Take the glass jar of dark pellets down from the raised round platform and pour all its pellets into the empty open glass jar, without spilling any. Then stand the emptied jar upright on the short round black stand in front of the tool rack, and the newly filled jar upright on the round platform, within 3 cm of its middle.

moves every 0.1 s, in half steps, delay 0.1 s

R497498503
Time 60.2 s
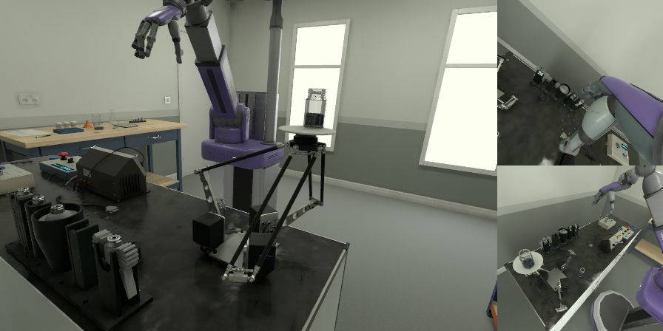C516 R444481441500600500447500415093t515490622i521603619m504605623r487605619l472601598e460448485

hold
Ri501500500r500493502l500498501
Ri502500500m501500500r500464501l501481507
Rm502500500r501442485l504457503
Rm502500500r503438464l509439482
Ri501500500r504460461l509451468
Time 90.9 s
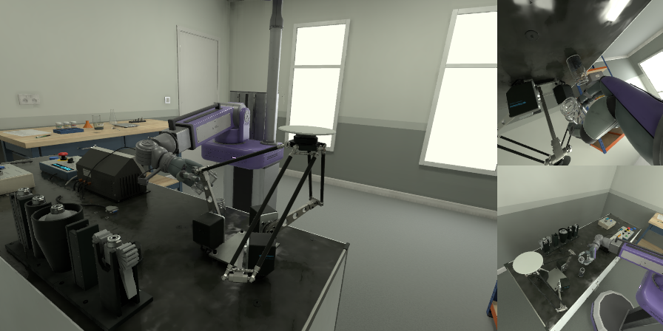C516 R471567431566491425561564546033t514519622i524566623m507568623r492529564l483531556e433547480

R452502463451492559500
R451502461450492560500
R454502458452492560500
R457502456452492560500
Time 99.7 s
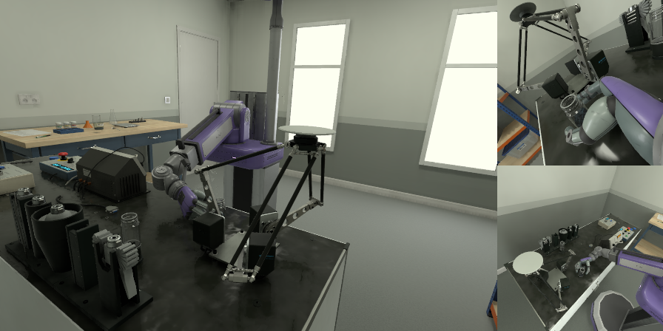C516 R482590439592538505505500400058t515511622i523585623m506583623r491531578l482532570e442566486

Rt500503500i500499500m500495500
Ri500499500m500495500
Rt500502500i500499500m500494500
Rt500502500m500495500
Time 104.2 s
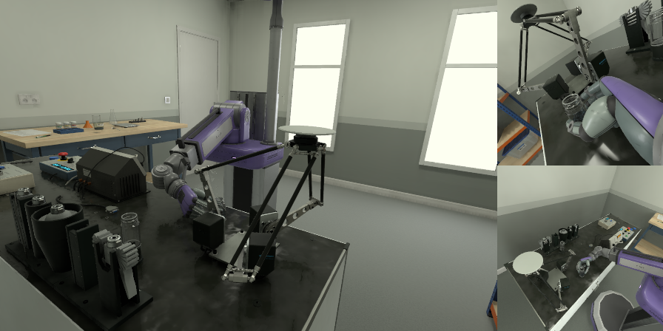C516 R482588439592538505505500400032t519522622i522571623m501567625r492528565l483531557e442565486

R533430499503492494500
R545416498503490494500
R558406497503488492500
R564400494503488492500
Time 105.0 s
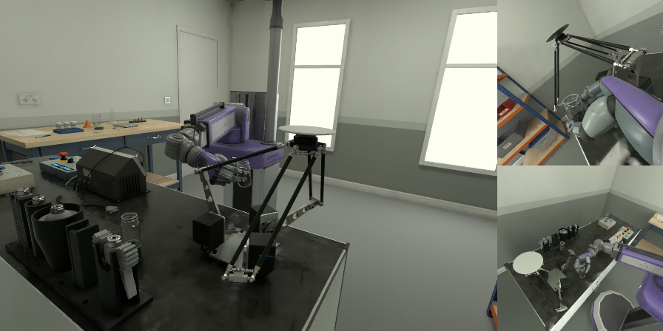C516 R502554436593531517517504402032t519522622i522571623m501567625r492528565l483531557e456538479

R549392470496500499500
R544394465494500500500
R540392458494502500500
R537396452492504500500
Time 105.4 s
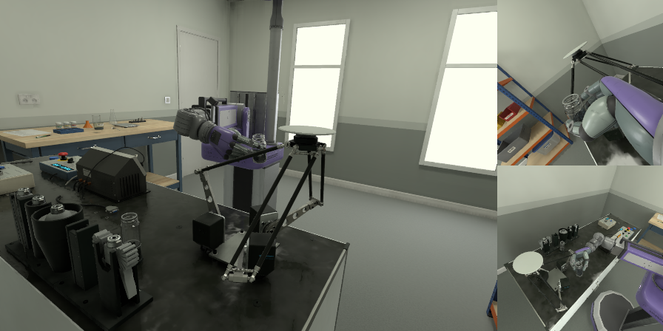C516 R511536430593532517517501402032t519522622i522571623m501567625r492528565l483531557e461526474

R533398445490504501500
R532400438489504503500
R529406430489504503500
R528412423489506503500
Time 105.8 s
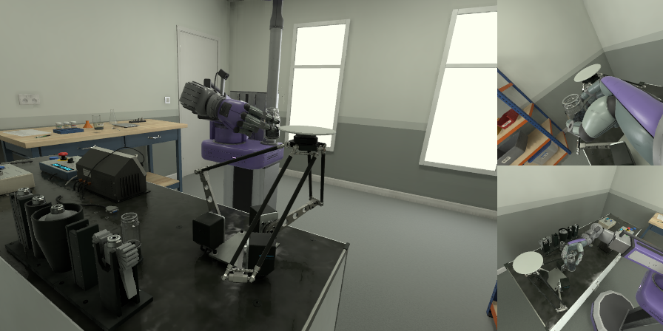C516 R518515417593536513515495401032t519522622i522571623m501567625r492528565l483531557e468507462

R527424416489504503500
R528434408489504505500
R530450399489502505500
R530466396490502504500
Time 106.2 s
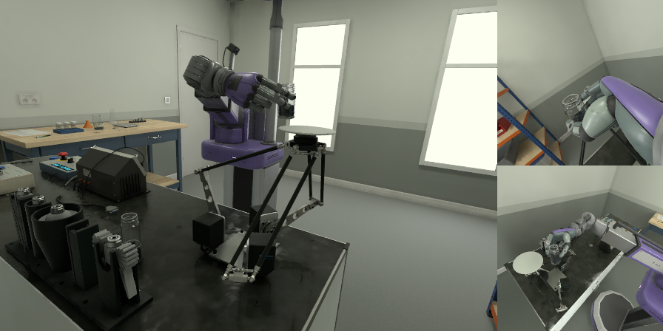C516 R523504402591539509514489402032t519522622i522571623m501567625r492528565l483531557e472498451

R528486403491502506500
R522504417493504504500
R516518439494504503500
R510524462496502501500
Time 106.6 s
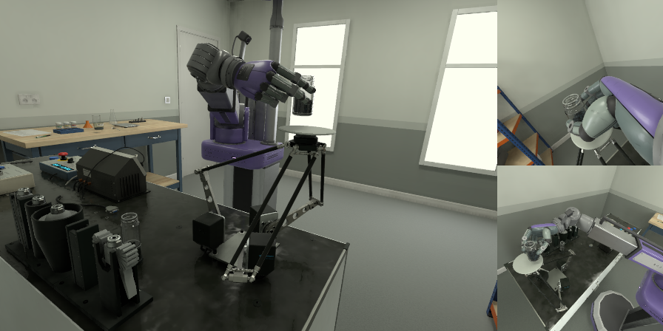C516 R528502383590543506514485402032t519522622i522571623m501567625r492528565l483531557e477493433

R503522483
R499516496
hold
hold
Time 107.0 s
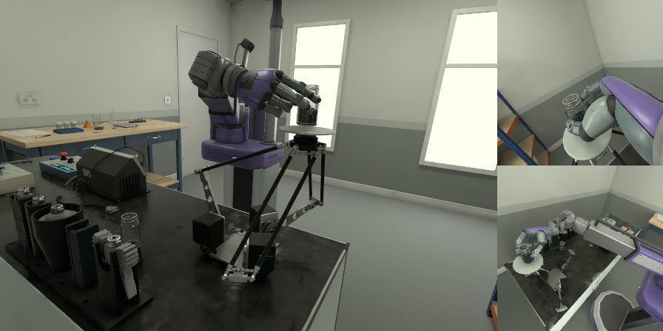C516 R529506380590543505513484402032t519522622i522571623m501567625r492528565l483531557e479497428

hold
R499498504499500501500
R499498504494500503500
R500500506493498504500
R501502504494498503500
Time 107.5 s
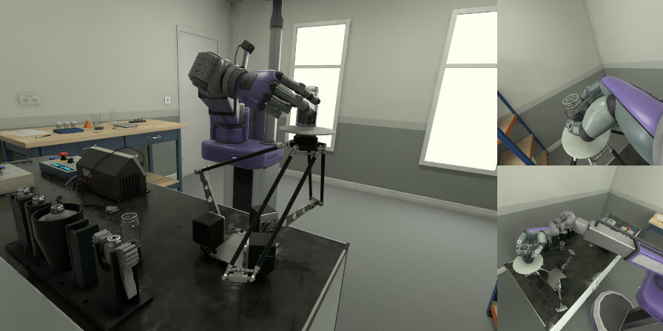C516 R529506380590544504513482403032t519522622i522571623m501567625r492528565l483531557e479497429

R500502503
R499502501
R497502503
R499502504
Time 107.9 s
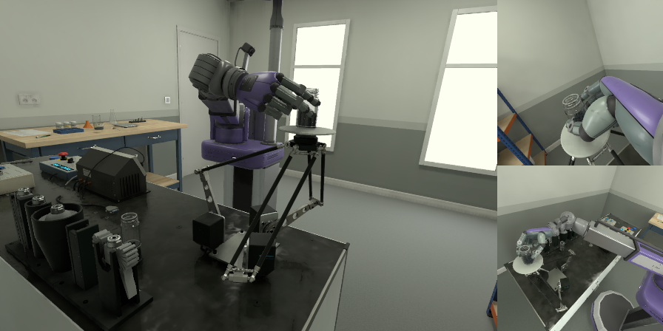C516 R529507380589545504514481403032t519522622i522571623m501567625r492528565l483531557e479498429

R499504504
R500496503
hold
hold
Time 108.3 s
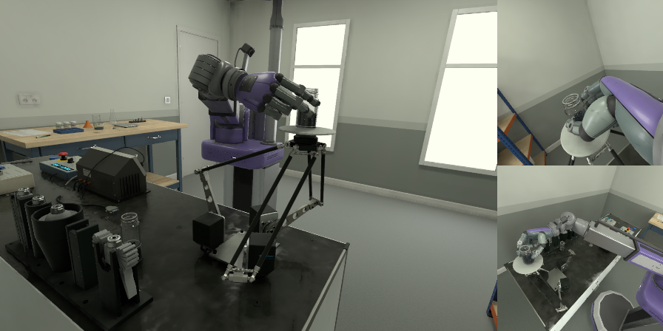C516 R529507380589545504514480403032t519522622i522572623m501567625r492528565l483531557e479498429

hold
hold
hold
hold
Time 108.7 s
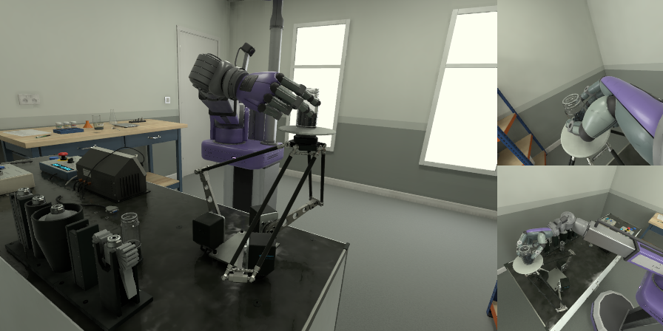C516 R529507380589545504514481403032t519522622i522572623m501567625r492528565l483531557e479498429

Rt499518495i500495499m503487496
Rt500501500i501500500m500501500r500499500
Rt500499500i500501500r501500500
Rr500501500
Rt500500499i499501500m499500500r500501500
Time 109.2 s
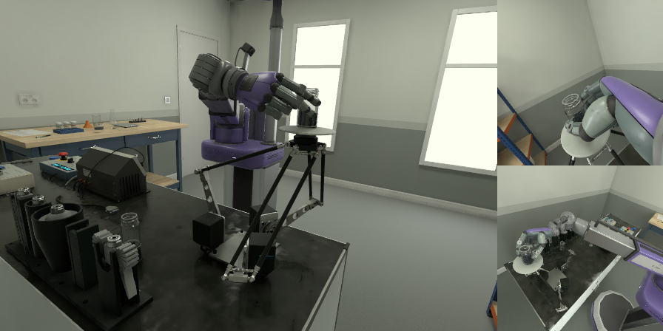C516 R529507380589545504514481403036t519520623i522573623m502569625r492528566l483531557e479498429

Rt500500499i500501500m499501500
Rt500496500i500505500m499505499
Rt498493500i501509500m502510498r500500504l499501504
Rt497492500i501511500m503513498r500499506l499500508
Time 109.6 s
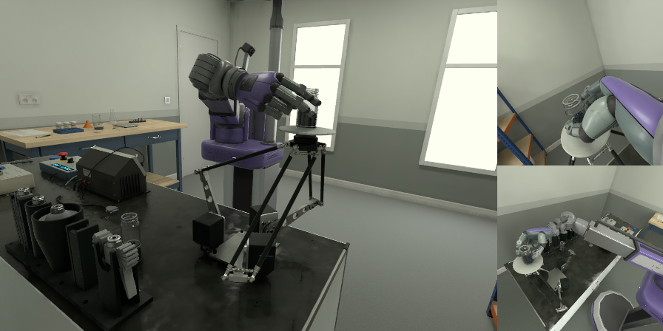C516 R529507380589545504514481403041t519518622i522576623m500572625r492528566l483531557e479498429

Rt497492500i501511500m503513499r499502509l499500510
Rt498491500i501511499m504511499r499502507l500501507
Rt498494500r500501503
Rt499497500i501503500r500501502l500501502
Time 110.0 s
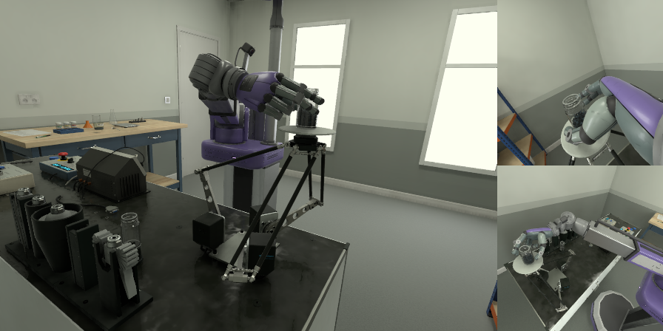C516 R529507380589545504514481403063t516509622i523588623m504586623r492530575l482531566e479498429

Rr500501502l500500502
R494496503i500498501l500500502
R491494503i500497501l500500503
R480488503l500500502
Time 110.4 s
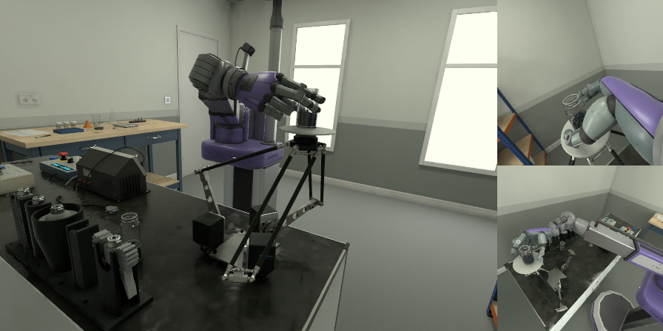C516 R529507380589545504514481403069t515506622i524591622m506589623r492531577l482532569e479498429

R469482502
R456476501
R448470501
R439462501
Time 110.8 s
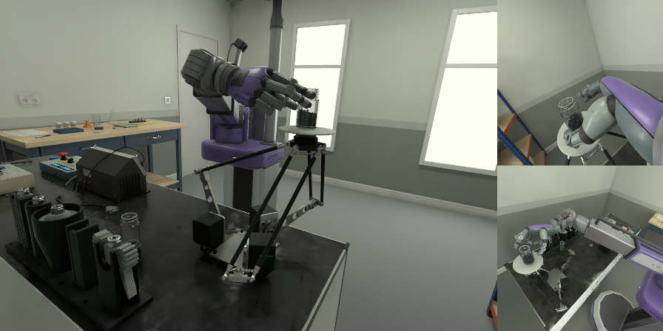C516 R524504380589545504514481403068t515506622i524589623m506589623r492531578l482532570e475496428

R434454500
R435450499
R439452501
R450460501
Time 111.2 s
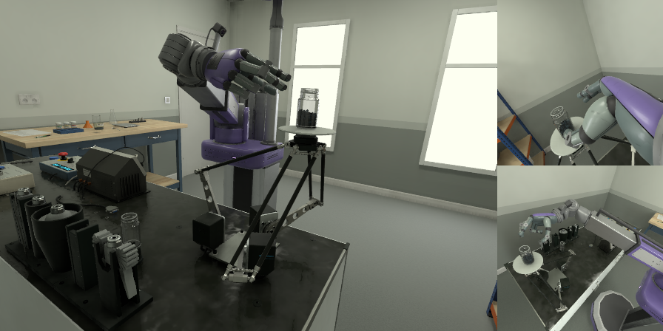C516 R511496379589545504514481403068t515506622i524589623m506589623r492531578l482532570e462487427

R466470502
R480482503
R490490504
hold
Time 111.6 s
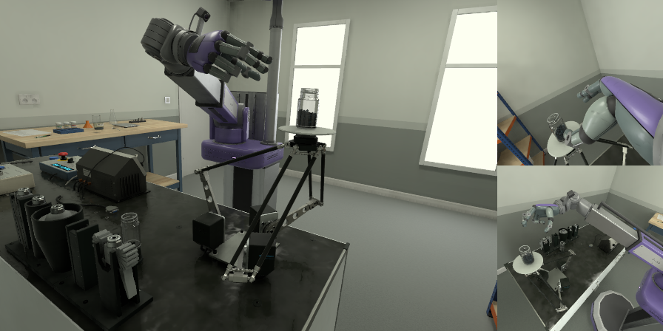C516 R505491379589545504514481403068t515506622i524589623m506589623r492531578l482532570e458484427

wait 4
R501496504
hold
hold
hold
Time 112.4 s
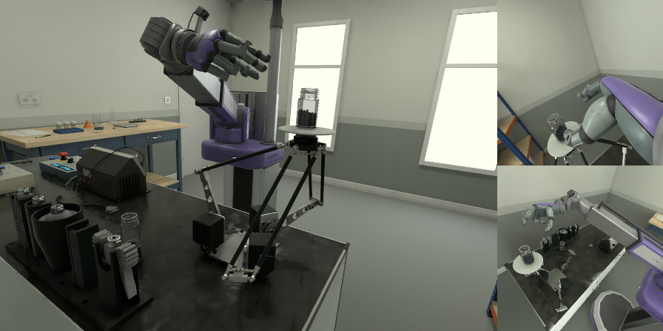C516 R505491379589545504514481403068t515506622i524589623m506589623r492531578l482532570e458484427

hold
hold
hold
hold
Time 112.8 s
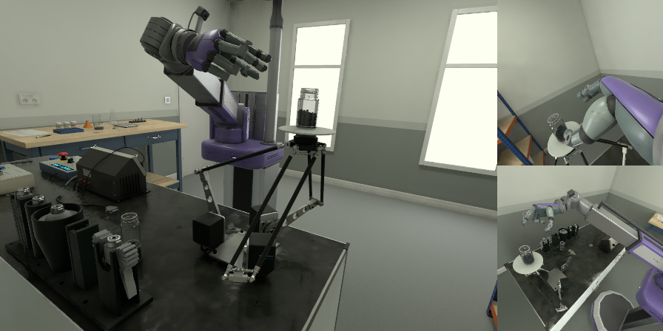C516 R505491379589545504514481403068t515506622i524589623m506589623r492531578l482532570e458484427

hold
hold
hold
hold
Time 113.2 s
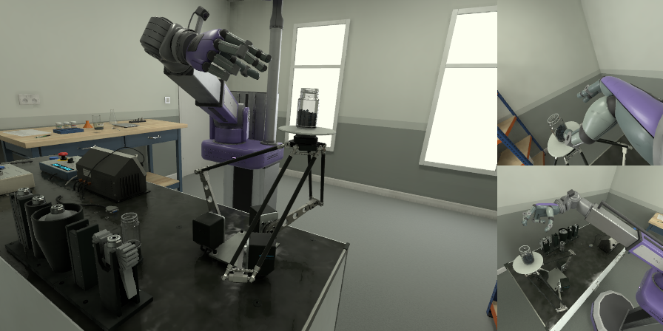C516 R505491379589545504514481403068t515506622i524589623m506589623r492531578l482532570e458484427

done
